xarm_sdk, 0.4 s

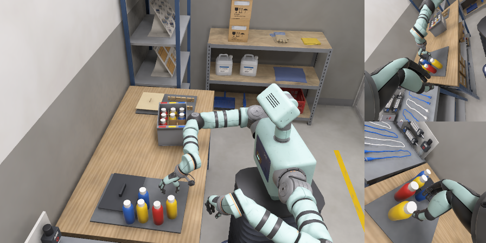R 512 27 188, -1 -1 -100, 99 -11 0, 44, tips 13 11 105, 18 67 105, 4 67 106. L 363 283 340, 4 -4 -100, -50 86 -6, 12, tips 12 -27 105, 17 -52 105, 4 -51 106. Base. Camera 554 993 1307, -8 -80 -60, -99 11 -1
right.set_servo_cartesian([511.8, 26.6, 187.7, -179.8, 0.7, 83.8])
right.set_gripper_position(462)
right.move_thumb(13.0, 10.9, 104.6)
right.move_index(18.1, 67.3, 105.2)
right.move_middle(3.8, 67.4, 105.6)
left.set_servo_cartesian([362.8, 282.8, 340.3, -176.7, 1.0, -149.8])
left.set_gripper_position(125)
left.move_thumb(12.1, -27.1, 104.8)
left.move_index(17.5, -51.6, 105.4)
left.move_middle(3.5, -51.5, 105.6)
base.move(0.0, 0.0, 0.0)

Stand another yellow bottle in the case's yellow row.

right.set_servo_cartesian([512.3, 28.2, 174.1, -180.0, 0.2, 84.1])
right.set_gripper_position(463)
right.move_thumb(13.1, 10.9, 104.6)
right.move_index(18.0, 67.4, 105.2)
right.move_middle(3.8, 67.6, 105.8)
left.set_servo_cartesian([363.0, 281.5, 340.7, -176.7, 1.1, -149.9])
left.set_gripper_position(124)
left.move_thumb(12.1, -26.9, 104.9)
left.move_middle(3.6, -51.5, 105.6)
base.move(0.0, 0.1, 0.0)
